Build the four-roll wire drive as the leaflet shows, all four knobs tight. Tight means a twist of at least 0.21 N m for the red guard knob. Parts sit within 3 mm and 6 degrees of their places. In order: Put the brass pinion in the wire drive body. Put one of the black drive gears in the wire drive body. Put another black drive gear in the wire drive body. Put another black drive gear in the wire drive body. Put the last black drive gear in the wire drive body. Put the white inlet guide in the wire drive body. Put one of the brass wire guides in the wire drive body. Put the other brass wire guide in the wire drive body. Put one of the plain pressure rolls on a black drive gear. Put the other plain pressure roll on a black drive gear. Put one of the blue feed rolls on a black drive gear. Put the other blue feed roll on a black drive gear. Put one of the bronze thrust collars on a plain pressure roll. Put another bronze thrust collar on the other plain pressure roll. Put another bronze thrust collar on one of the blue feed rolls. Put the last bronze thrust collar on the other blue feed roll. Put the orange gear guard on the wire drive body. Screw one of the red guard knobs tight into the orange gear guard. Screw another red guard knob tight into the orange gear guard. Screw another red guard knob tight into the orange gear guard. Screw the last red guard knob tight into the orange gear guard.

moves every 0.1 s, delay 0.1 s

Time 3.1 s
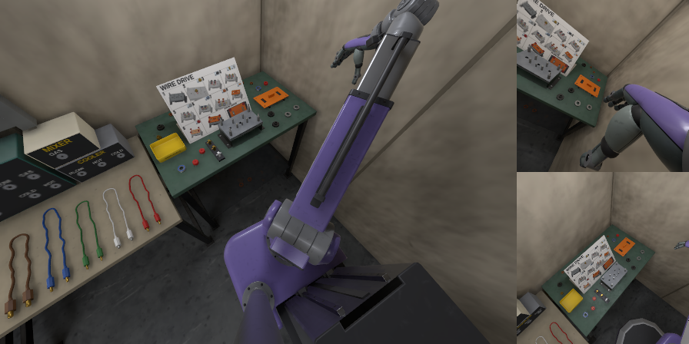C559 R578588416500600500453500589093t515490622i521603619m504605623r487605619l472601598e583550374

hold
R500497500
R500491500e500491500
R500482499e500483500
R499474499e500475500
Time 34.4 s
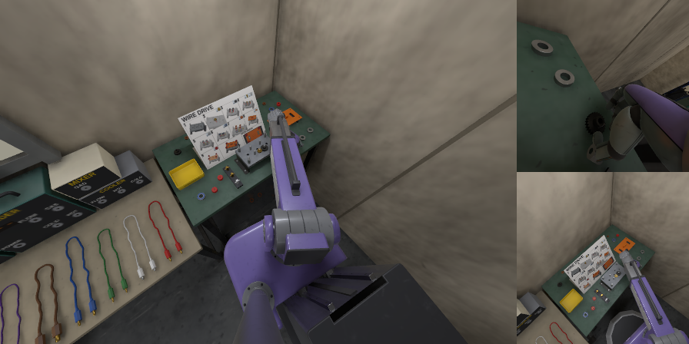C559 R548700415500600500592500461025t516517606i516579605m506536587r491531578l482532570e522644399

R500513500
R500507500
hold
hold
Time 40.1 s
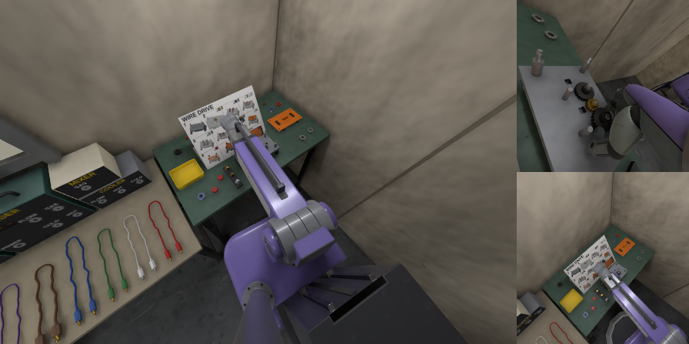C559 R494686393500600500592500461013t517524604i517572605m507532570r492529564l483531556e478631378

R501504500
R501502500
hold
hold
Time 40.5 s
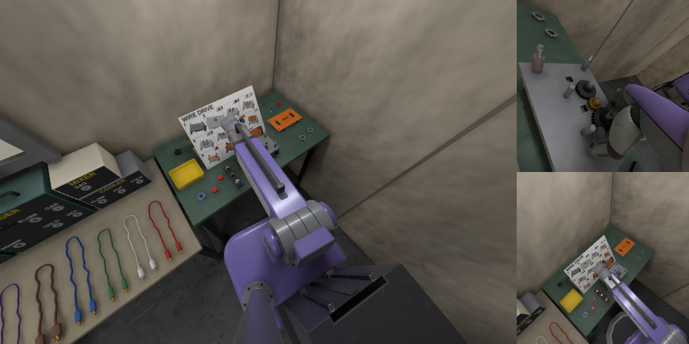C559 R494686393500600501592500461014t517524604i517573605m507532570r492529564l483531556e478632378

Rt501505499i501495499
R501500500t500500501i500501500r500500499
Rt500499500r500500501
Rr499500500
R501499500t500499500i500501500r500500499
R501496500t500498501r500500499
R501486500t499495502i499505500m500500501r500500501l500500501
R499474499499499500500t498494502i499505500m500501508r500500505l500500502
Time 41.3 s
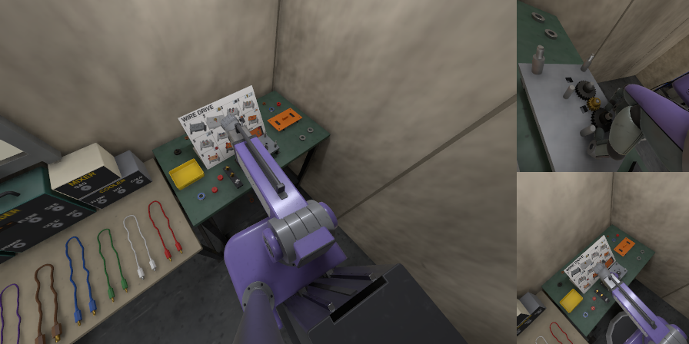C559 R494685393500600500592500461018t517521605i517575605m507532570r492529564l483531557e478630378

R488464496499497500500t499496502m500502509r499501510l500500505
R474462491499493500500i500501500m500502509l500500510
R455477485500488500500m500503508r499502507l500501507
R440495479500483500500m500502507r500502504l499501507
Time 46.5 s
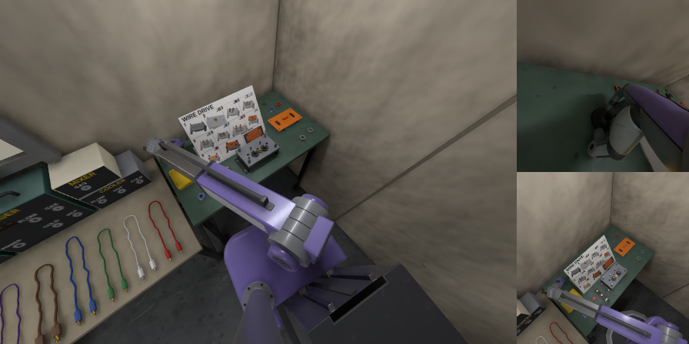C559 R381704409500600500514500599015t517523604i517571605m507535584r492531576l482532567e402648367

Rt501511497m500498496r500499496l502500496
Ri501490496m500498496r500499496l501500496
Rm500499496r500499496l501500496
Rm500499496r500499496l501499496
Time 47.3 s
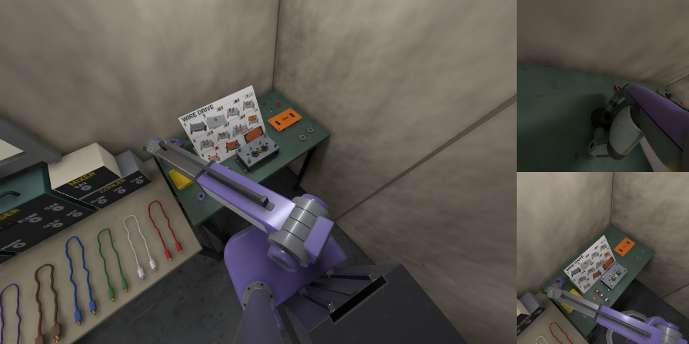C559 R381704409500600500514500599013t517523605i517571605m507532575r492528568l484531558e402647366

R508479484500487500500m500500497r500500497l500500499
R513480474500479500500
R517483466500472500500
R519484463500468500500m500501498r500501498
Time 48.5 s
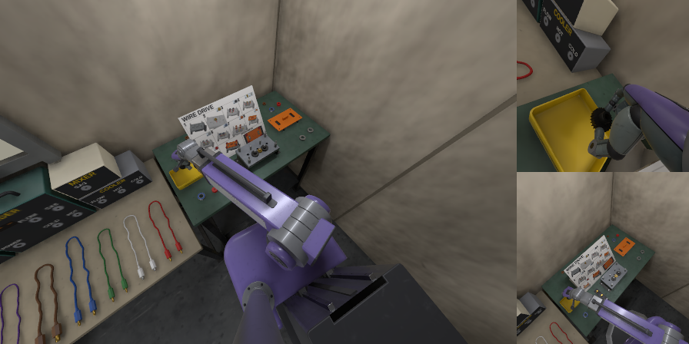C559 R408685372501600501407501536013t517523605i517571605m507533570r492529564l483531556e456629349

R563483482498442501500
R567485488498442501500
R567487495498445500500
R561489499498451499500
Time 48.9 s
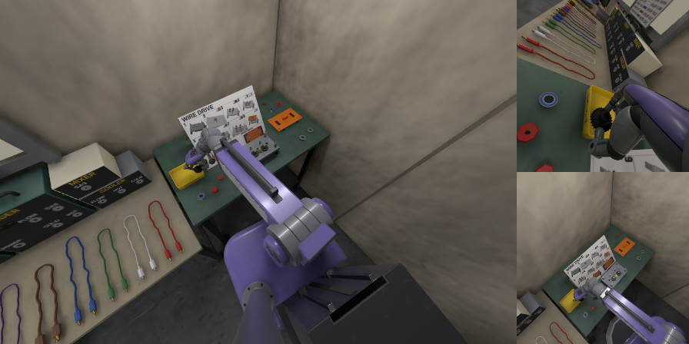C559 R432678365499600502408500461013t517523605i517571605m507533570r492529564l483531556e472625360

R549492500498461498500
R536494501498472498500
R521497501498484498500
hold
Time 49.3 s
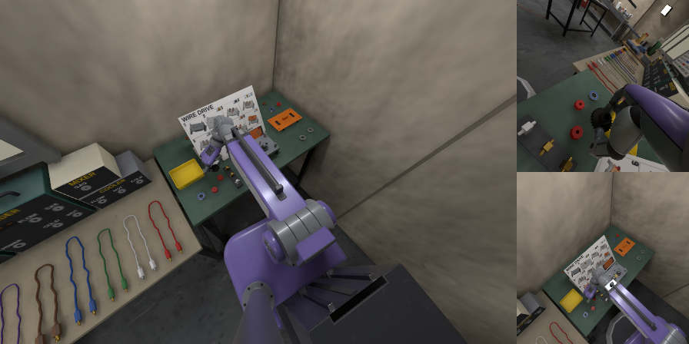C559 R450676365499600501437500422013t517523605i517571605m507533570r492529564l483531556e477623367

hold
hold
hold
B501494500
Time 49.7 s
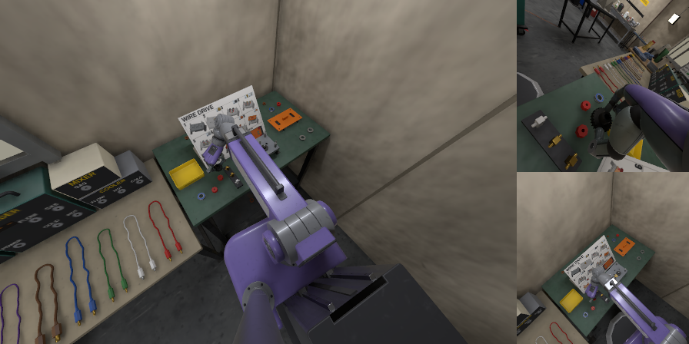C559 R450676365500600500438500421013t517523605i517571605m507533570r492529564l483531556e477623368

B504481500
B506465500
B508453500
B510447500
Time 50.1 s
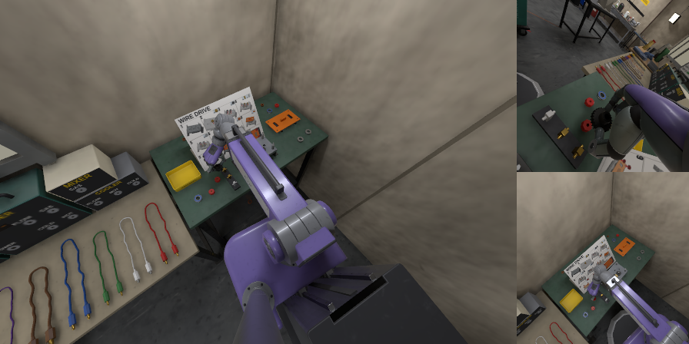C559 R451676366501600500438500421013t517523605i517571605m507533570r492529564l483531556e480623370

B511445501
B510448501
B508457500
B505470500
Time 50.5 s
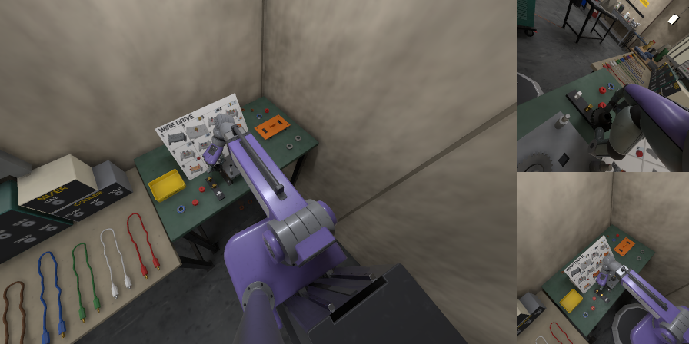C559 R450676365500600500438500422013t517523605i517571605m507533570r492529564l483531556e478623368

B502486500
hold
Rt500511495i501490497r500500498
hold
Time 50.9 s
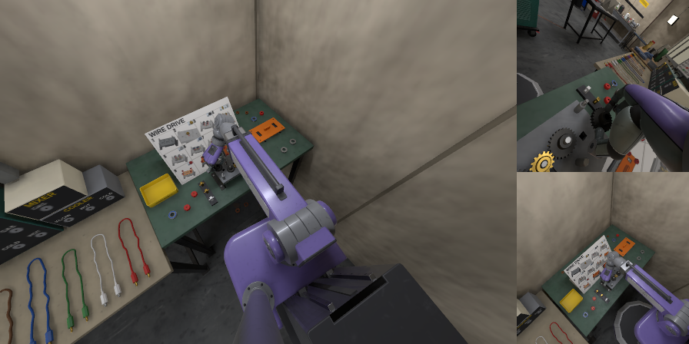C559 R450676365500600500438500421013t517523605i517571605m507533570r492529564l483531556e477623368

hold
hold
hold
R506499507
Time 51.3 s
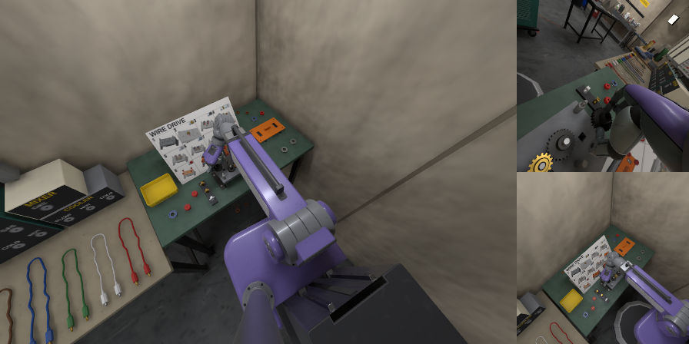C559 R450676365500600500438500422013t517524604i517572606m507533570r492529564l483531556e477623368

R512499515
R518499525
R520500529
R517503525
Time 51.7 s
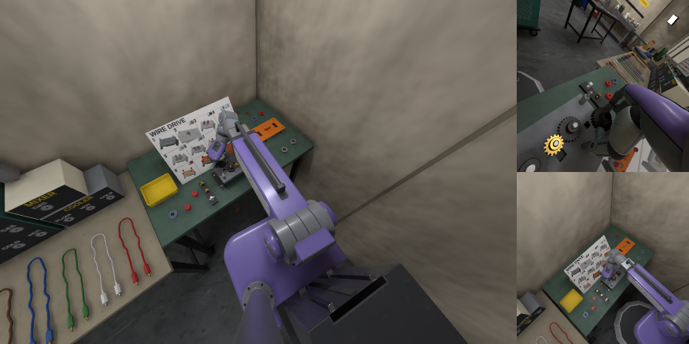C559 R455676373500600500438500422013t517524604i517572606m507533570r492529564l483531556e481623375

R512505518
R507503509
R503500504
R501499500
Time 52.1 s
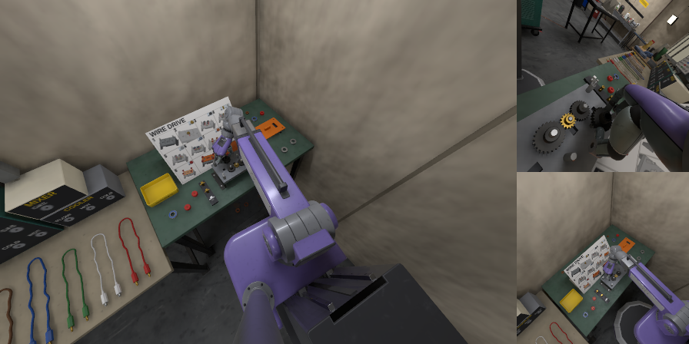C559 R459677378500600500438500422013t517524604i517572606m507533570r492529564l483531556e483624380

hold
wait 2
R501499500
R500500500500500501500
R500502501
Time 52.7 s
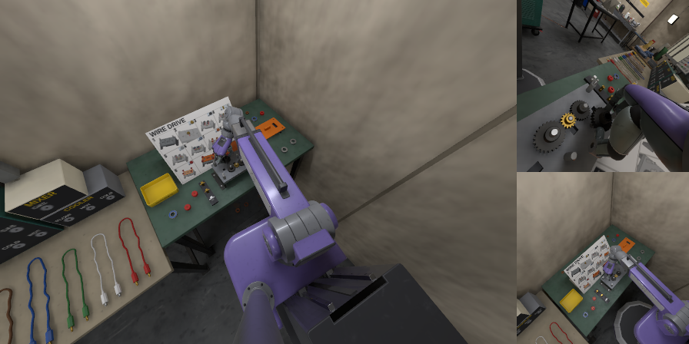C559 R458678378500600500438500421013t517524604i517572606m507533570r492529564l483531556e483625380

R500504501
R501505500
R501505500
R501505500
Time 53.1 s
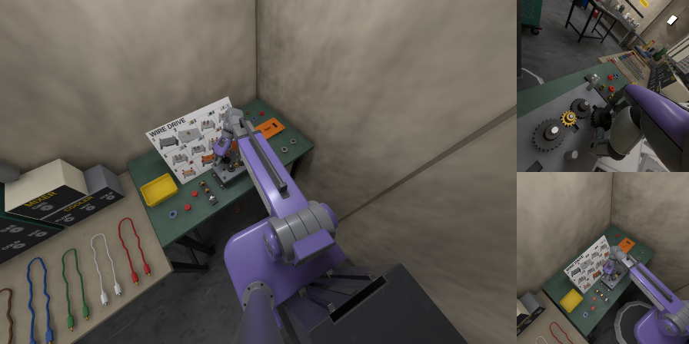C559 R458680378500600500438500421013t517524604i517572606m507533570r492529564l483531556e483626380

R501505500
R501506499
R501506499
R500505500
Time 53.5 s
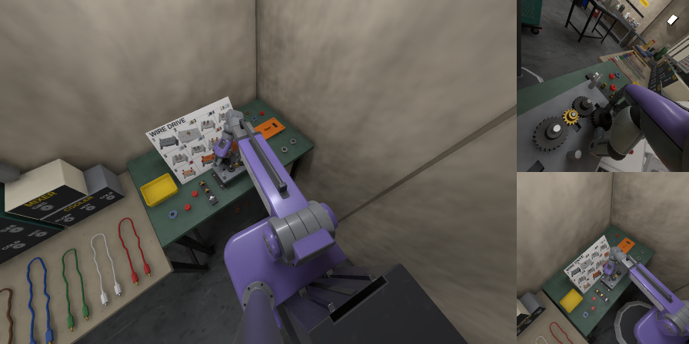C559 R458682378500600500438500421013t517524604i517572606m507533570r492529564l483531556e483628380

R500505500
R501505500
R501505499
R501505500
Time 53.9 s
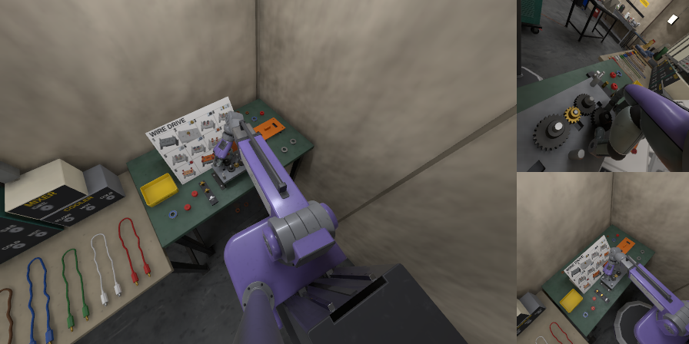C559 R458685378500600500438500422013t517524604i517572606m507533570r492529564l483531556e483630380

R501505500
R501505500
hold
hold
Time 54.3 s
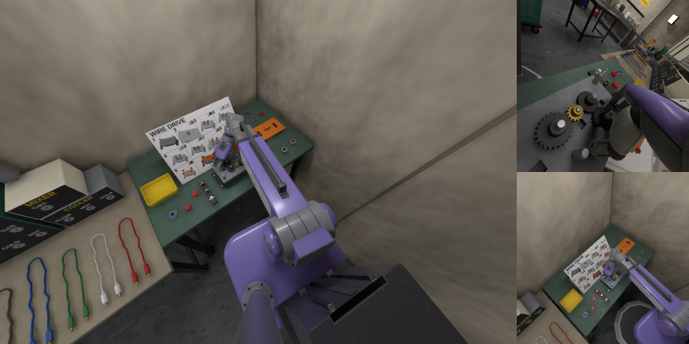C559 R458686379500600500438500422013t517524604i517572606m507533570r492529564l483531556e483632380

hold
Rt500505498i501494498r500500499
Rt499500500i500501500r500500499
Rt500499500r499500500
Rr499500500
R500498500t500499500i500501500r500500499
R501496500t500498500r500500499
R502486500t499495502i499505500m500500501r500500501l500500501
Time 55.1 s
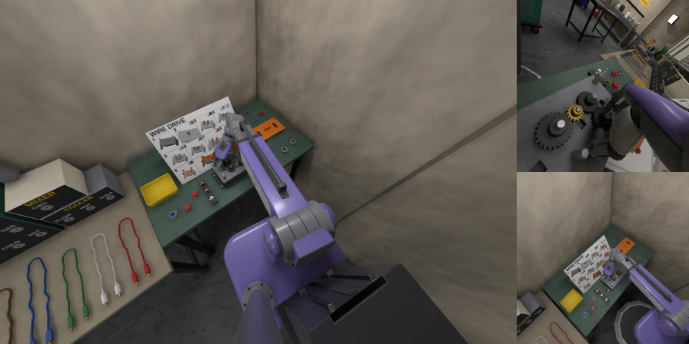C559 R458686379500600500438500421017t517522605i517574606m507533570r492529564l483531556e483632380

R506476504501502500500t499494502i499506499m500501508r500501507l500501505
R519469517501508500500t499496501i499504499m500502509r500501505l500500505
R534470533500514500500i500501500m500502509l500501509
R546476544499519500500m499502508r499502508l499501507
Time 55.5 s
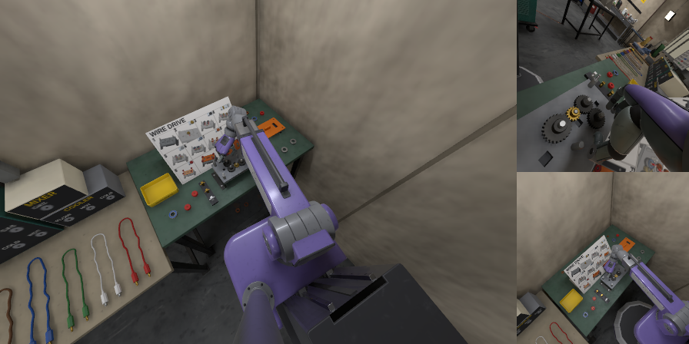C559 R465676385500600501431500428024t516517606i516579605m507534579r492530570l483531562e490623384

R551485550500522500500m499502507l500501508
R553494553500524500500m500501505r499500504l500500504
R551502554500523500500m500501503r500500502l500501503
R547510557500523499500l500501502
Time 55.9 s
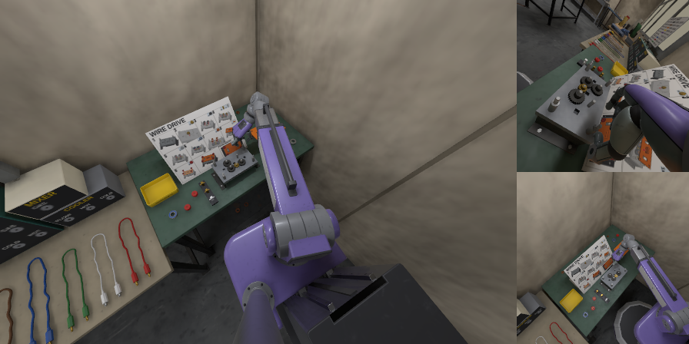C559 R486673407499600499411499454025t516517606i516579606m506536586r491531578l482532569e510621397

R542515560501523499500r500501501
R529518565501523499500
R513519567501523500500
R491519567501523500500
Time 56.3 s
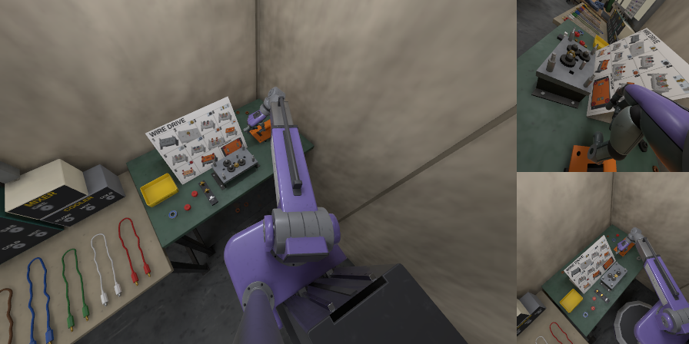C559 R495679429499600499402499480025t516517606i516579606m506536587r491532579l482532570e523626414

R473519563501522499500
R459518558501521499500
R452518554501520500500
R448519551502520500500
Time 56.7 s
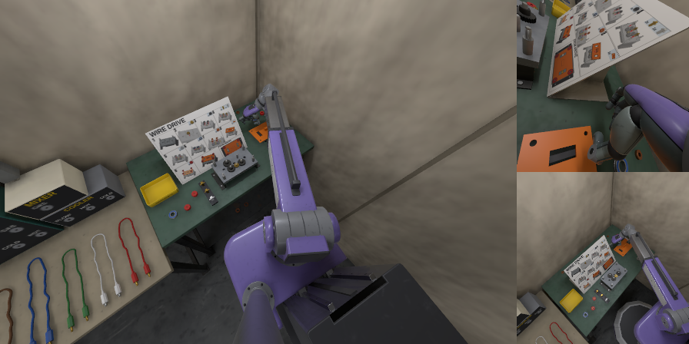C559 R482686452500600499400500508025t516517606i516579606m506536587r491532579l482532570e512632429

R447519549502520500500
R449517545502519501500
R454515539502517501500
R466515527502513501500
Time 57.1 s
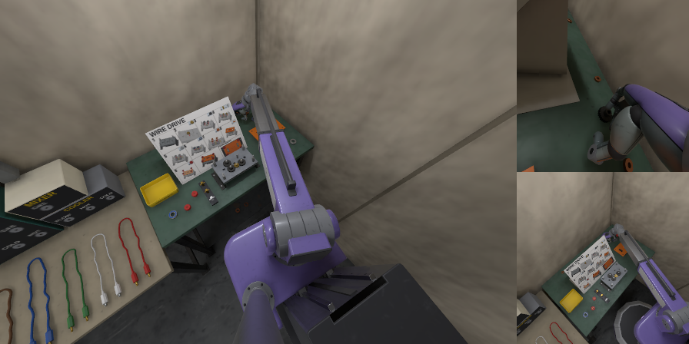C559 R463693470500600499405500532025t516517606i516579606m506536587r491532579l482532570e495638440

R478515516501508500500
R490511507
hold
hold
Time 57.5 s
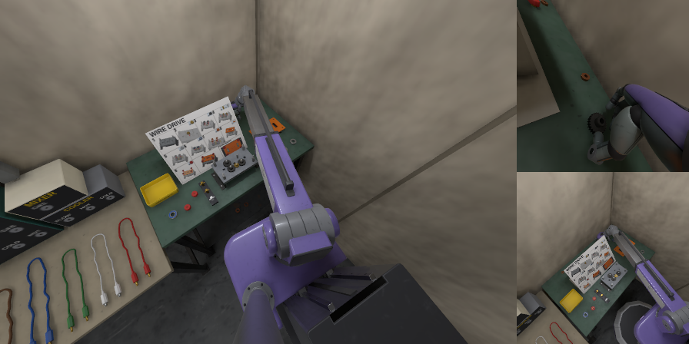C559 R457697474500600500408500539025t516517606i516579606m506536587r491532579l482532570e490642443

R500499499
hold
hold
R500502502500501500500
R499505505
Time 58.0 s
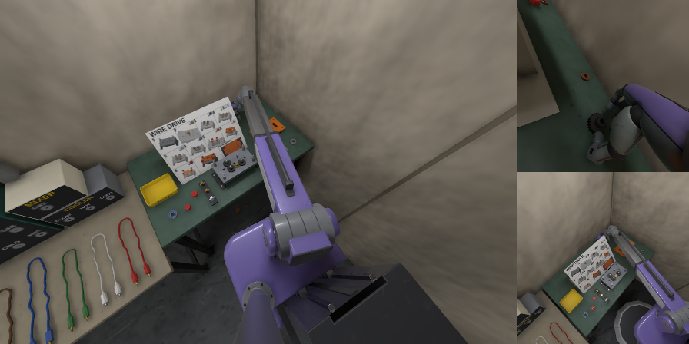C559 R457698475500600500408500539025t516517606i516579606m506536587r491532579l482532570e489643443

R499510504500501500500
R500512501
R501512499
R501510499
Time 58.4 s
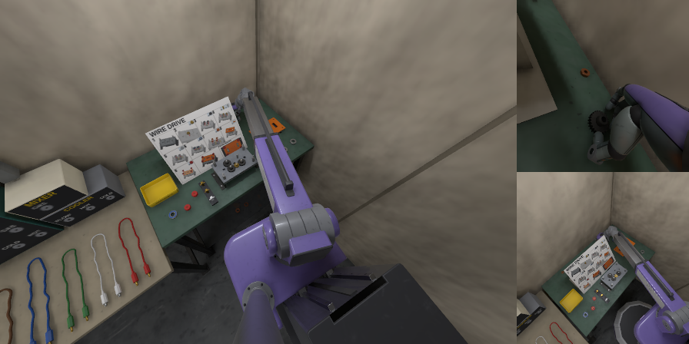C559 R456702476500600500408500540025t516517606i516579606m506536587r491532579l482532570e489647444

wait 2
R500500499
hold
Rm500500501
R501499499t501503499i500497500
Rt501504498i500495500
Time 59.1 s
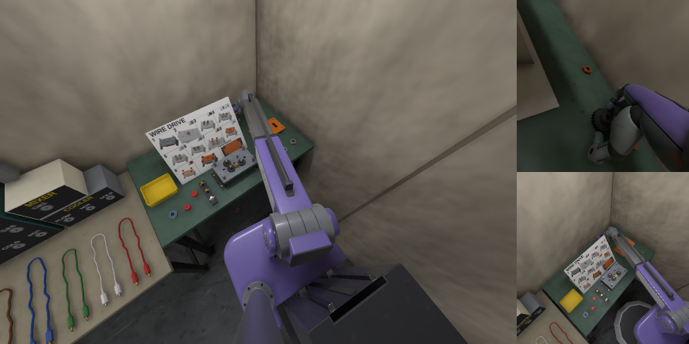C559 R456704476500600500408500540024t516518606i516578606m506536586r491532579l482532570e489648444

Rt501504498
Rt501504499i501495500
Rt501505499i501494499
Rt500499500
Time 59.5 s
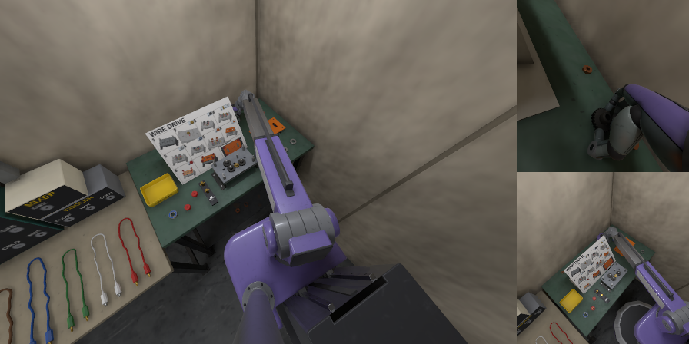C559 R456704476500600500408500540017t517522605i517573606m506536586r491532579l482532570e489648444

Rt500502500i500497499r500500499
Rt500506498i501494497m500499497r500499496l501499497
Rt501511497i502490496m500498496
Rt501511497m500498496r500499496l502499496
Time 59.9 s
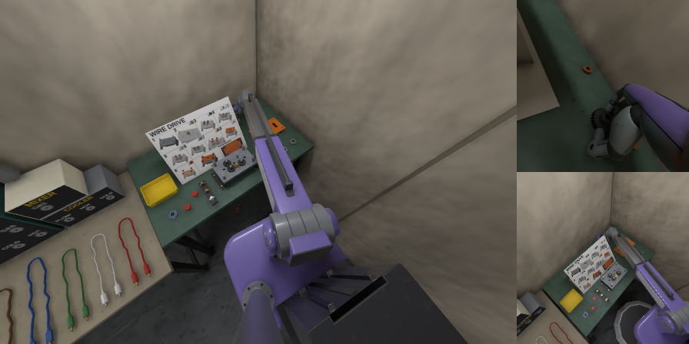C559 R456704476500600500408500540016t517523604i517572605m506535584r492531576l482532568e489648444

Rt501510497i501491497m500498496r500499496l502500496
Rt500506498i500494498m501498496r500499496l502500496
Rt500505499i500496499m501499496r500499496l501499496
Rm500499496r500499496l500499496
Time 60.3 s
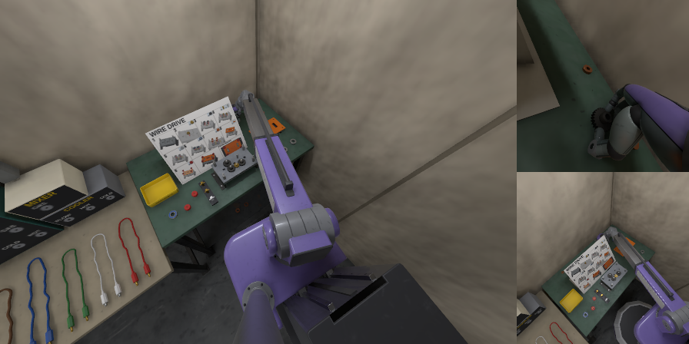C559 R456704476500600500408500540014t517523604i517572605m507533579r492530572l484531563e489648444

Rm500499496r500499496
R500497499i501495498m500499496r500499496l500500498
R500489497500496500500m500500497r500499496l501501498
R500479493500490500500
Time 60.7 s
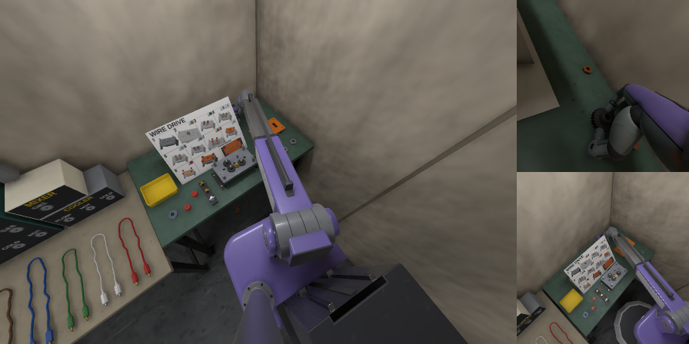C559 R456702475500600500407500537014t517523605i517572605m507532574r492528567l483531558e489647444

R499470484500476500500t501505498m500501498r500500497
R498468476500465500500t501506498m500501498
R497473476500465501500t501507498i501493498m500500497r500500497
R498481482500473501500t500508497i501492497m500500498
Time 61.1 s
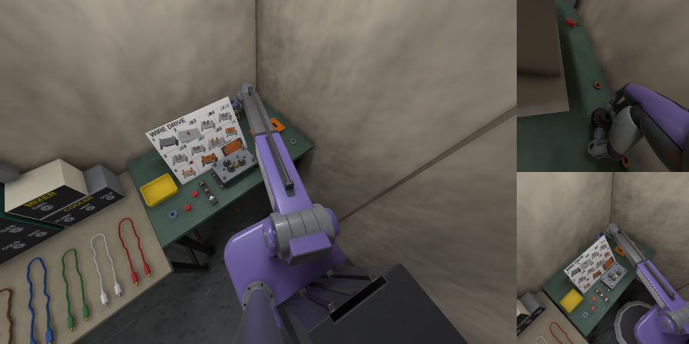C559 R455692468500600501400500502014t517523605i517572605m507533572r492528566l484531558e489638447

R499490490499485500500t500509497i501491497l500500499
R500495496499494500500t501510497i502490497
Rt501511497i502489496r500501498
Rr500501498
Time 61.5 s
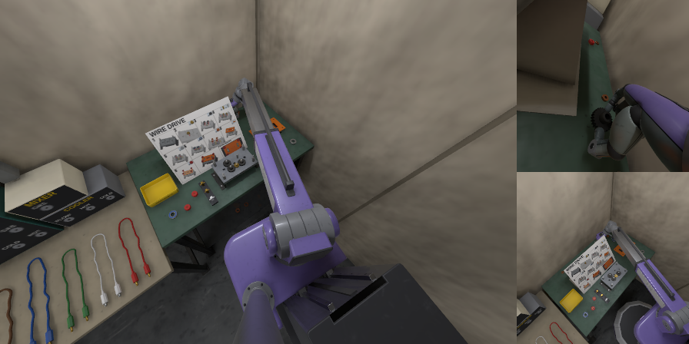C559 R455689466500600501401500488014t517523605i517572605m507532570r492528565l483531556e488636448

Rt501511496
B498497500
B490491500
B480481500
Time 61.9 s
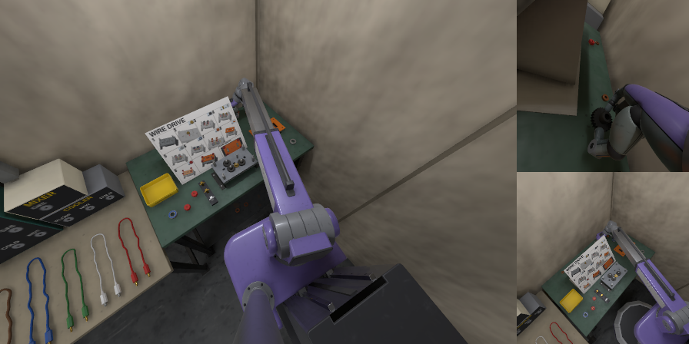C559 R456690465500600500401500488014t517523605i517571605m507532570r492529564l483531556e489636448

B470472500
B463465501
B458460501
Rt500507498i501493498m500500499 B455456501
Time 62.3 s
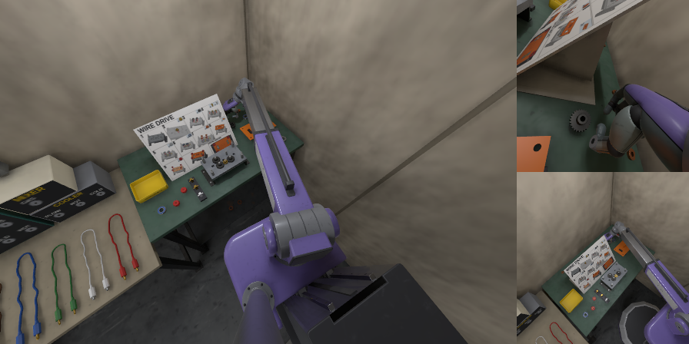C559 R455689466500600500401500488000t518533601i519561602m507532570r492529564l483531556e485636449

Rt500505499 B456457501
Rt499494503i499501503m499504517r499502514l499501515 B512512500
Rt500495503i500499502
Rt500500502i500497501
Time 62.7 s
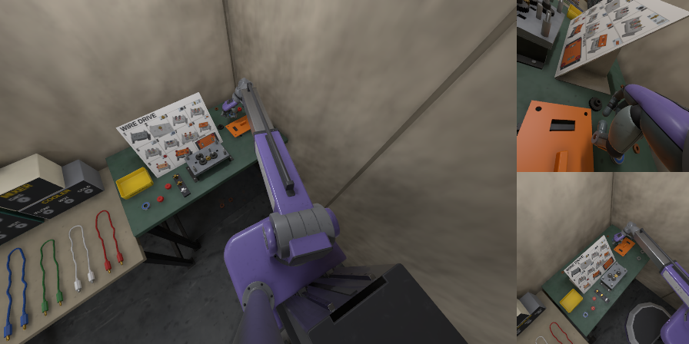C559 R447687467496600501401496489001t518532603i519560603m506535583r492530575l482531567e472638450

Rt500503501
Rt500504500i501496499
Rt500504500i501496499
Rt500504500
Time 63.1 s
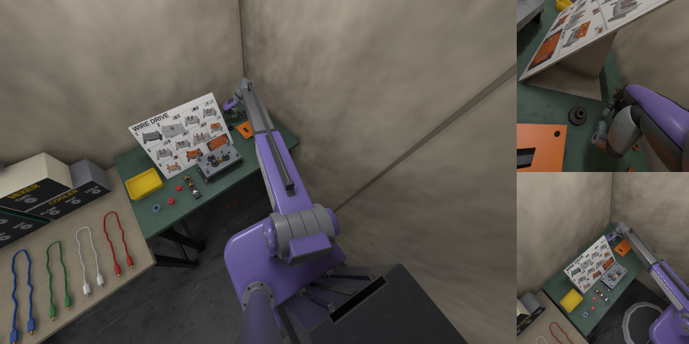C559 R455689466499600500401499488000t518536604i520555603m506536587r491531578l482532570e488636448

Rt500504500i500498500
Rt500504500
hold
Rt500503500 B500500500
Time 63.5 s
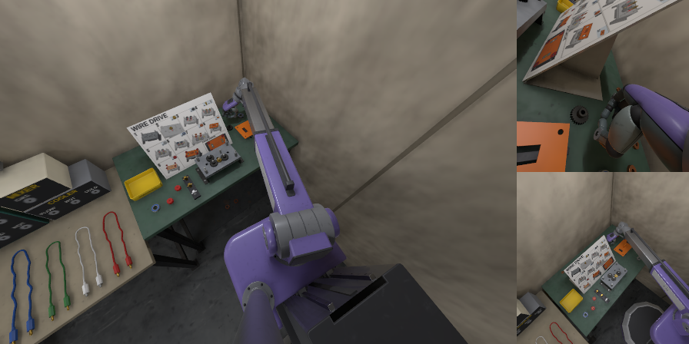C559 R455689466500600500401500488000t518540604i520553603m506536587r491531578l482532570e488636448

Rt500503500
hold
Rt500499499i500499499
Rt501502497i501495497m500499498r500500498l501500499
